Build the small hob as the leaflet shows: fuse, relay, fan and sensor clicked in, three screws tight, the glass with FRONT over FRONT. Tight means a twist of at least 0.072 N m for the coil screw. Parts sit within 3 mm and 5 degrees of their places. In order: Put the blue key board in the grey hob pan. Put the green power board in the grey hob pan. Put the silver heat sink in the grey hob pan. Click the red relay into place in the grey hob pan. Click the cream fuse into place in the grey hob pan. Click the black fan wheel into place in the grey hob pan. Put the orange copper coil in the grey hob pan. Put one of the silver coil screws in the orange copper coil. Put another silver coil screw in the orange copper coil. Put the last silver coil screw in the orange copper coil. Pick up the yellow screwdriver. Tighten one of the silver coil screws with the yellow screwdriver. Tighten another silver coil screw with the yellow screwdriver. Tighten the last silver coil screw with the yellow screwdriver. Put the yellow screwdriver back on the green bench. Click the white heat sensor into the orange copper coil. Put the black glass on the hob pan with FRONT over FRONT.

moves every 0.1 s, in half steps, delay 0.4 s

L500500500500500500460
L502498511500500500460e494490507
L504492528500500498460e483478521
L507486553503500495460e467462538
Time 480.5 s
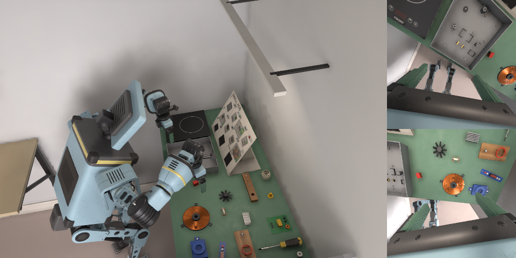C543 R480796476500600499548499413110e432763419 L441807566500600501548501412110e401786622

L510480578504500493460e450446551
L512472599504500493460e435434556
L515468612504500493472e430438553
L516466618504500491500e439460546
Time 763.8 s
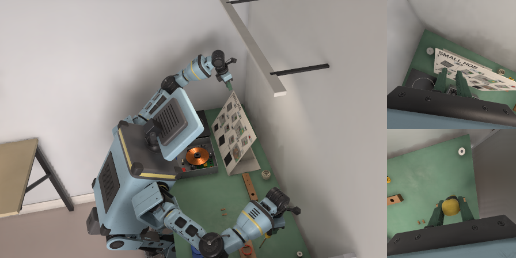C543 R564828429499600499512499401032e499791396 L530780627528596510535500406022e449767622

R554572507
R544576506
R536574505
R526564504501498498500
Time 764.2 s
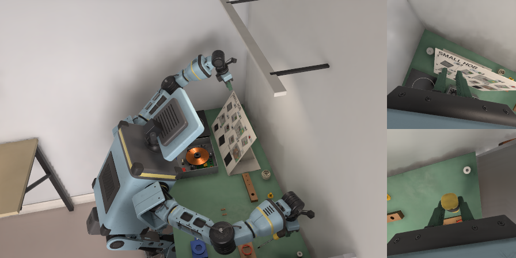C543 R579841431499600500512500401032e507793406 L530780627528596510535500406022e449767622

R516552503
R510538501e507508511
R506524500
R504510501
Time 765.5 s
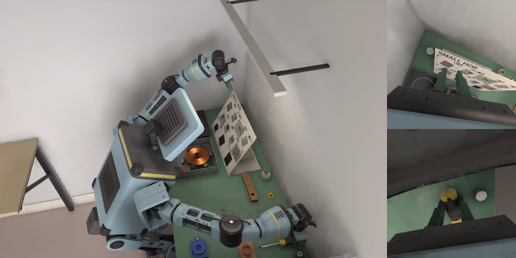C543 R588863432499600500512500401033e514801416 L530780627528596510535500406022e449767622

R500482500
R501466498
R501456496
R501454490500500500497
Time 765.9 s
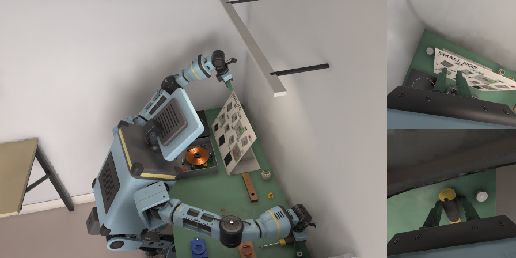C543 R588863432500600500512500401045e514801415 L530780627527596510535500406022e449767622

R505468470
R510484449
R513498439500498500500
R512506441
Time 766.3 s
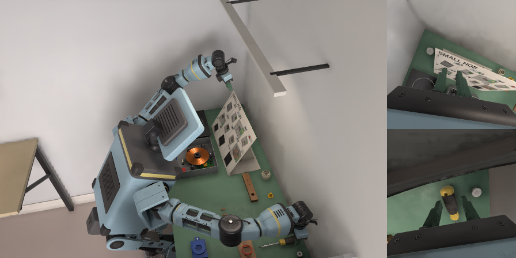C543 R588854431500600500512500401045e513798415 L530780627528596510535500406022e449767622

R507520458
R503532478
R503530490
R503520499
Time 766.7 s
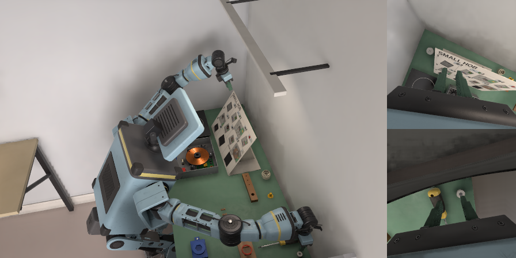C543 R590853419500600500513500401042e514799415 L530780627528596510535500406022e449767622

R500510500
hold
hold
hold
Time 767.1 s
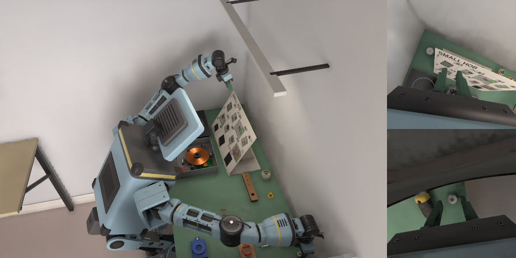C543 R591859417500600500513500401042e514802416 L530780627527596510535500406022e449767622

hold
R501508498500498500494
R499516496
R499516497
R499512497
hold
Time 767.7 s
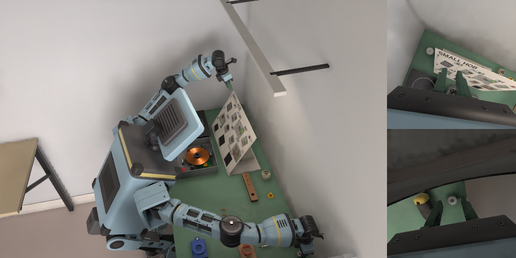C543 R591859416500600500514500401042e514802416 L530780627528596510535500406022e449767622

hold
R502500501500500500463
hold
hold
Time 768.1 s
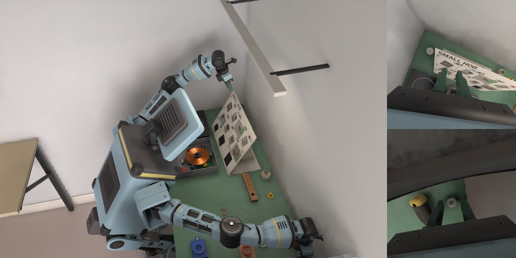C543 R591862416500600500514500401036e514803415 L530780627528596510535500406022e449767622

hold
R498498499
R498486499
R500472500
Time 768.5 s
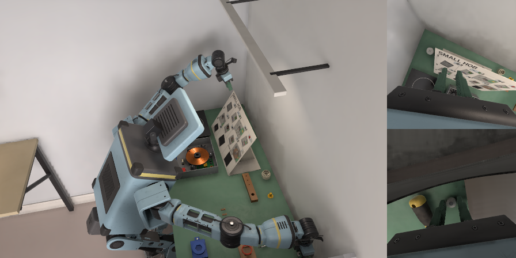C543 R591862416500600500514500401022e514803416 L530780627527596510535500406022e449767622

R502460501e501476504
R500454500
R500460500
R500476500
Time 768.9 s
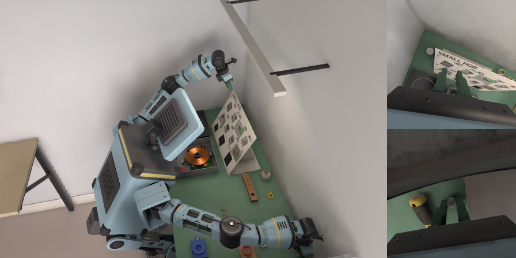C543 R591860416500600500514500401022e514802415 L530780627527596510535500406022e449767622

R500488500
hold
hold
hold
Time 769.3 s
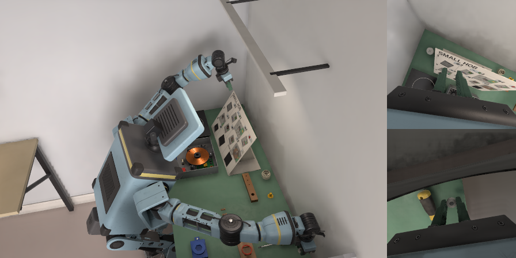C543 R591852416500600500514500401022e514798416 L530780627528596510535500406022e449767622

hold
R488496513
R474490529
R456480545500498500500
R441476559500496500500
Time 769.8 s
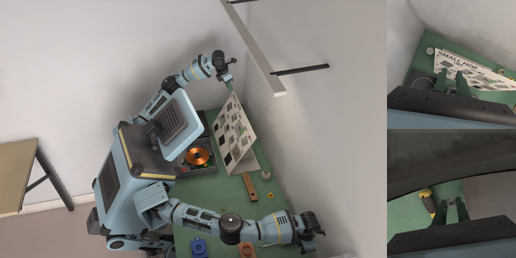C543 R591851416500600500514500401022e514798416 L530780627528596510535500406022e449767622

R432474569502496501500e465486453
R426474575501496503500e473484466
R423480578501496503500
R425486579501496503500
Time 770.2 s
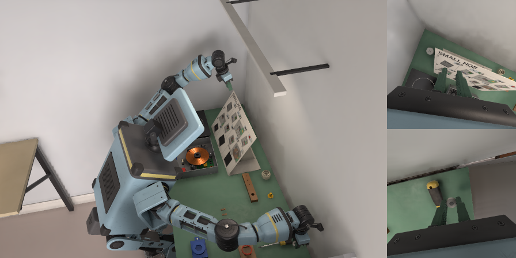C543 R582847425501600499516499401022e508796406 L530780627527596510535500406022e449767622

R425492579501496503500
R422496580502496501500
R422498580502496501500e498494499
R422500580501494503500e504488508
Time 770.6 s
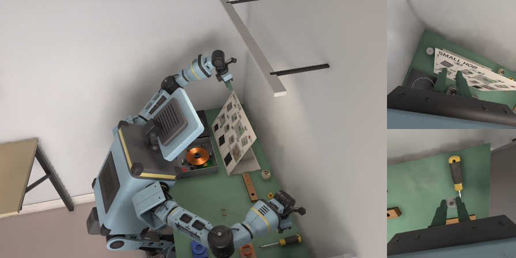C543 R566843442500600499519499402022e503794400 L530780627527596510535500406022e449767622

R422500580e512490516
R424500581499496502500e516490522
R424500581502496501500e519488527
R422502580502496501500e521482534
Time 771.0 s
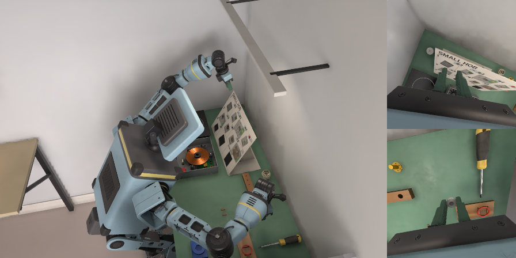C543 R549842459500600500522500402022e502792399 L530780627527596510535500406022e449767622

R422500580502496501500
R425500579499494502500
R425502579499494502500
R424502581
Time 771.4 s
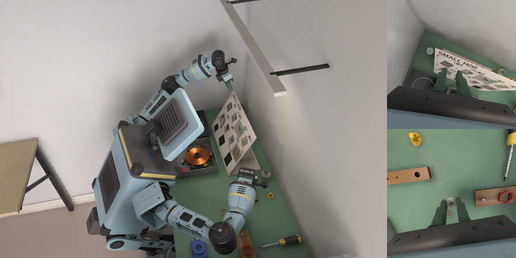C543 R533842476501600500525500403022e506790405 L530780627527596510535500406022e449767622

R428500582502496501500e528476576
R431500585502494501500e527476588
R436502589e524478598
R439504592500496500500e520480603
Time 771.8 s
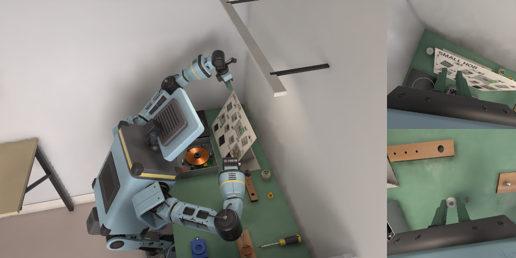C543 R516842494500600499528499404022e513786418 L530780627527596510535500406022e449767622

R445502594502496501500e511484611
R449504595502496501500e505490609
R452504598502496501500e498496611
R453504601500494500500e492500613
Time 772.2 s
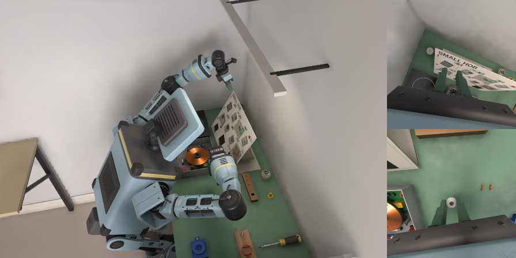C543 R502843513500600499531499405022e518781440 L530780627527596510535500406022e449767622

R454504599e481498612
R456504599502496501500e476500603
R457504596502496501500
R461504590503496499500
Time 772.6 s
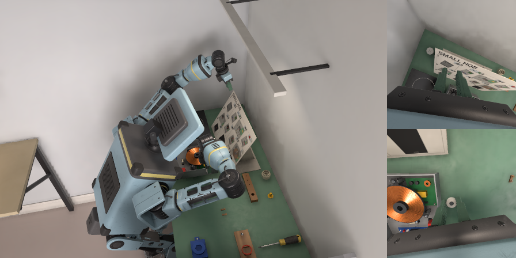C543 R492843535500600499535499406022e518779464 L530780627527596510535500406022e449767622

R467504578503496499500
R474502561
R483502541500498500500
R490500524
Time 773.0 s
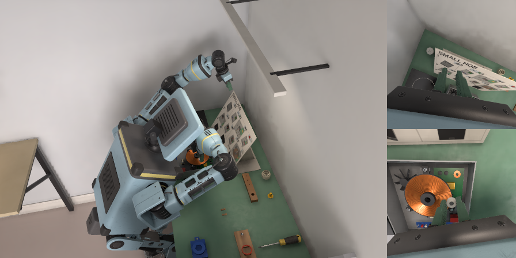C543 R482844556500600499537499407022e512780486 L530780627527596510535500406022e449767622

R494500511
hold
hold
hold
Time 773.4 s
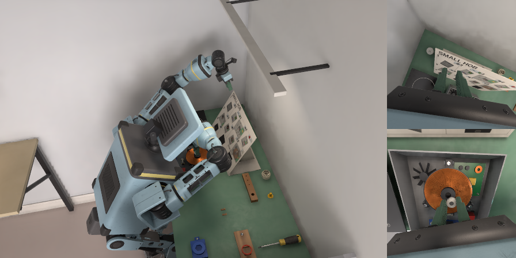C543 R478845566500600499539499408022e507782496 L530780627527596510535500406022e449767622

hold
R507502504e497494501
R510506507
R508512507
R501518503
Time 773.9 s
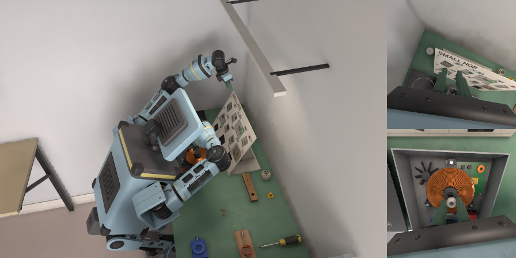C543 R478845566500600499539500408022e507782496 L530780627528596510535500406022e449767622

R500520500
R500520500
R500516500
R500514500
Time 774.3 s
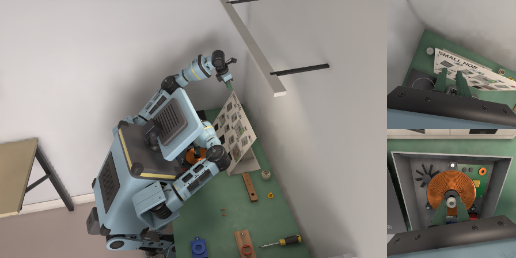C543 R479847567500600499538499408022e506783497 L530780627527596510535500406022e449767622

R500512500
R498510499
R498510499500498500500
hold
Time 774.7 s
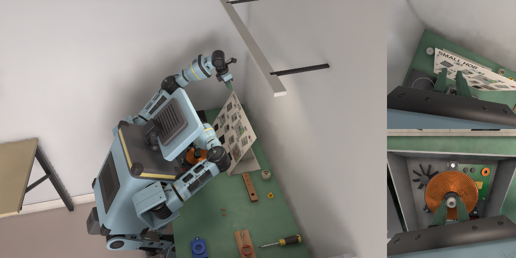C543 R479851567500600499538500408022e507785497 L530780627527596510535500406022e449767622

hold
hold
hold
R498506499
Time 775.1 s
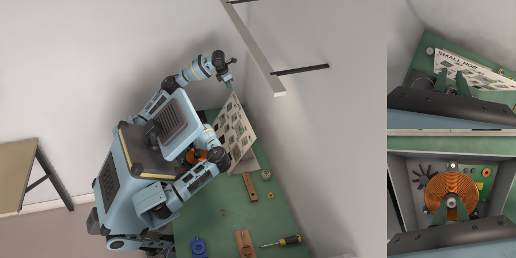C543 R480851567500600500539500408022e507785497 L530780627528596510535500406022e449767622

R498504499
R498500499500500500500
R498498499
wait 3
R498498499500500500514
R498498499500500500512
hold
hold
R500492500
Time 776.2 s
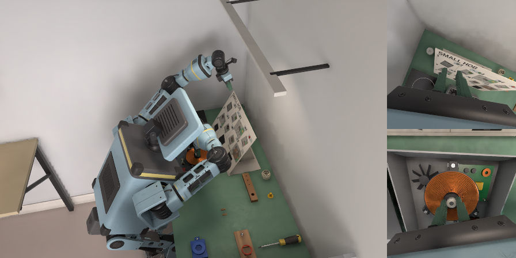C543 R479851567500600500539500408024e507785497 L530780627527596510535500406022e449767622

R500476500
R504462495
R507454483
R515460465e511472466
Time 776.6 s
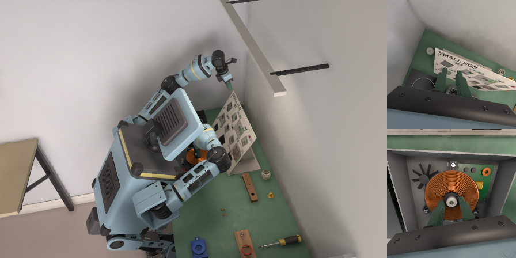C543 R479850567500600500539500408034e507785497 L530780627527596510535500406022e449767622

R522472444
R524482436
R523488442
R518492457497500501500
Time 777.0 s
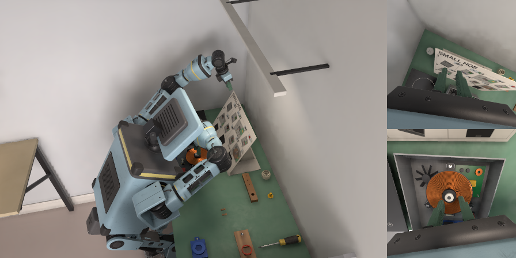C543 R481841563500600500539500408034e508780492 L530780627528596510535500406022e449767622

R510494474
R505496485
hold
hold
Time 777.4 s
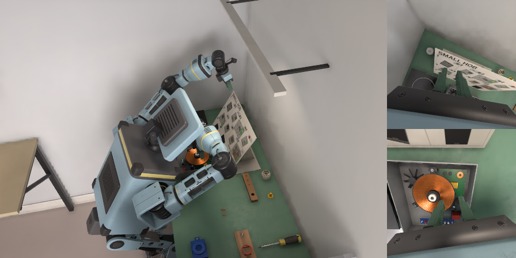C543 R485838551500600500539500408034e513778480 L530780627528596510535500406022e449767622

hold
B497500499
B489500496
R498500499 B477499491
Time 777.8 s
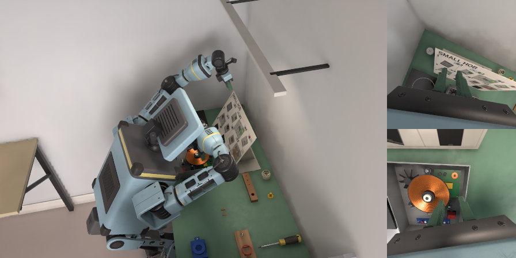C543 R486838549500600500539500408034e514778479 L530780627528596510535500406022e449767622

B465499486
B455499481
B447498478
B440498476
B436499475
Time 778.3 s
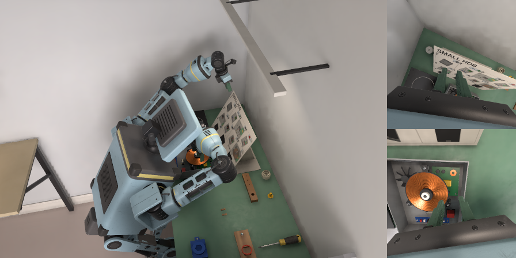C543 R481838546499600499537500407034e505778472 L527781623527596509533500406022e444767617

B435499474
B437499474
B440499475
B446498477
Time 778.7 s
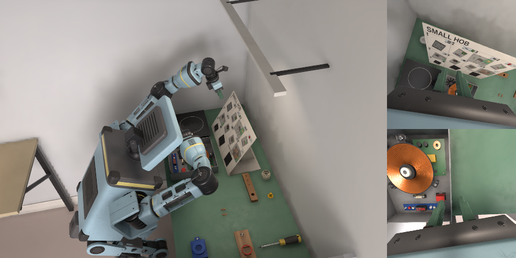C543 R461838531500600500531500405034e479778456 L512780605528596507527500404022e428767604

B453498481
B463499485
B474499489
B486500494
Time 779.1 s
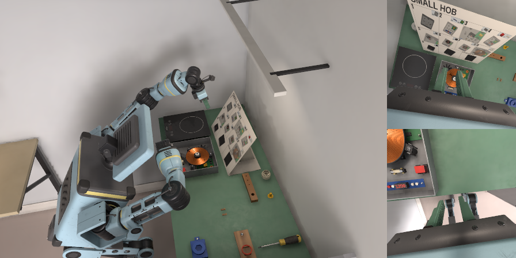C543 R437838516500600500524500403034e450778440 L493780586529596505519500402022e411767592

hold
hold
hold
hold
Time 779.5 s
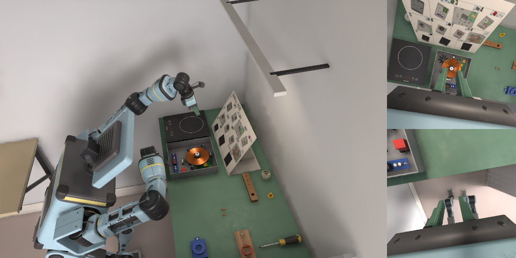C543 R424838509500600500519500402034e436778434 L483780576529596504515500401022e403767587

hold
hold
hold
hold
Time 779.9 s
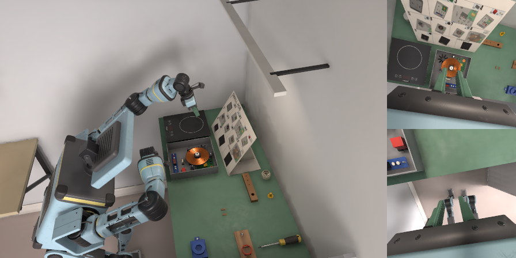C543 R424838509500600500519500402034e437778434 L484780577529596504515500401022e403767587

R500494500 L500494500
R500484500e504508500 L498484500e506500497
R500474500e506508501 L498472500e509494495
R500466500e504496500 L500464500e507482493
R500456500500500498500e500484500 L500456500500500500500e505472488
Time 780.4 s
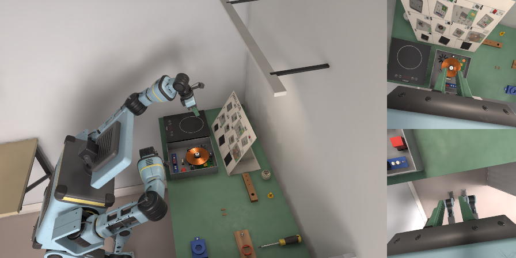C543 R424838509500600500519500402034e436778434 L483780576529596504515500401022e403767587

R500446502e498476502 L498446500500500498500e506462482
R500446500e498474502 L498444500e504460476
R500456500e496476500 L500454500e502464482
R500460500e496472500 L500460500e501462488
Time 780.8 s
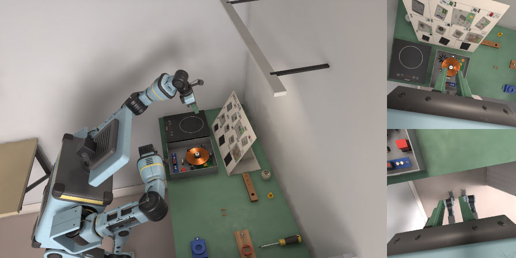C543 R424831509500600500519500402034e437777434 L483773576529596504515499401022e405763585

R500460500e496470500 L500460502e499462490
R500454502e494464499 L500450500e498454484
R498452500e492462501 L500450498e498452484
R500452500500500498500e492462499 L498450498500500498500e495452485
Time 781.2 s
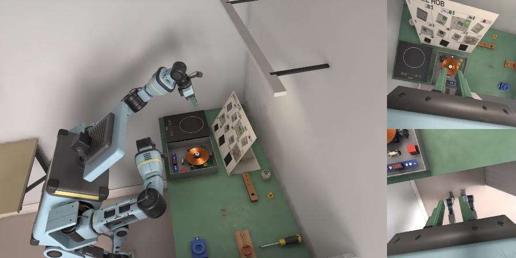C543 R424820509501600500519500402034e436771434 L482762576530595504515499401022e405755581

R500458500e492464499 L498458500e495456487
R500462502e492468499 L500460502e496458483
R500460500e490464499 L500458500e494454479
R500452500e486458499 L498450498e489442473
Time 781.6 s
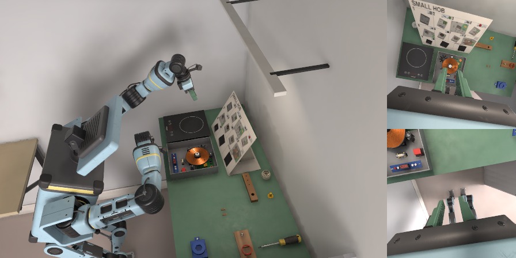C543 R424810509501600500519499402034e435763434 L482751576530595504515499401022e404744578

R498456500e484460498 L498454500e487440469
R498458500500500498500e482460498 L500456500e484436458
R500454500e478458498 L490430499503500494500e474420455
R500456500e476462498 L470396495503500488500e460416474
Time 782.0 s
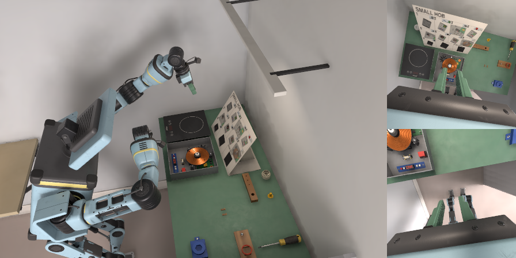C543 R424801509501600500519500402034e432755434 L482741576531595504515499401022e403733573

R498460500e474468499 L451366491504500484500e448414493
R498468502500500502500e472474499 L444368492504500482500e446420497
R500480502e468480499 L452394495502500484500e447430489
R502492500500500502500e476496502 L470436495501500490500e461452488
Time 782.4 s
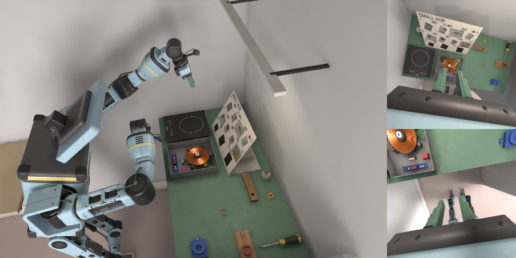C543 R424790509502600500519499402034e428746434 L480727576533594504514500401022e397717565

R502504500500500504500e492514501 L490476497e482480494
hold
R504498500
hold
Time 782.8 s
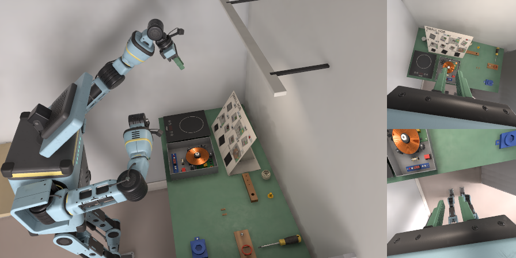C543 R423784509501600500519499402034e421741434 L469701574545589506514499401022e385701563

R496494500
hold
L502500498
L506504497
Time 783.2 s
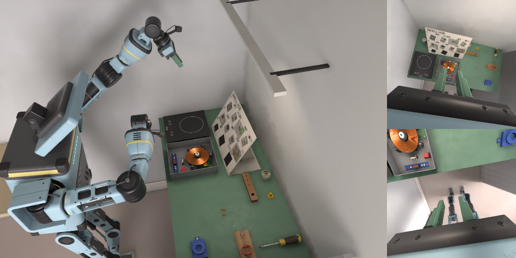C543 R424786509499600500519500402034e422744434 L470701574544589506514500401022e386702563

L509506495498502498500
L513510491496504496500
L519518488494506495500
L526524485492508495500
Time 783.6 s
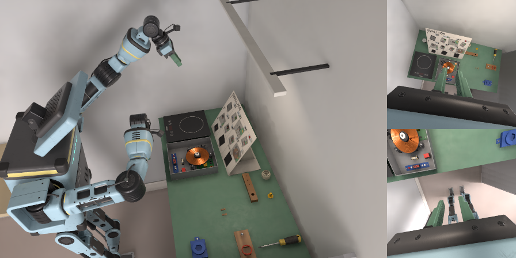C543 R424786509499600500519500402034e422744434 L469701574545589506514500401022e386702563

L532528479490508495500
L535532475489510493500
L535536469489510493500
L537540470487510493500
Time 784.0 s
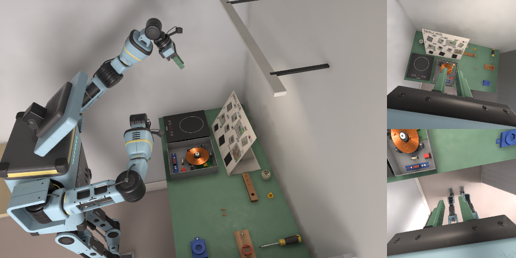C543 R424785509500600500519500402034e422744434 L473705572547588502511497401022e388706566

L538544466483512490500
L538548464481512490500
L536548463479512490500
L532546459477512488500
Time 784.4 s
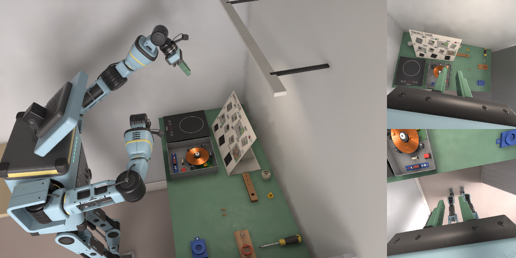C543 R424785509500600500519500402034e422744434 L481713566551586492504488401022e392713568

L528548459473510487500
L522548458469510489500
L518546460467510489500
L514544461467508487500e499576532
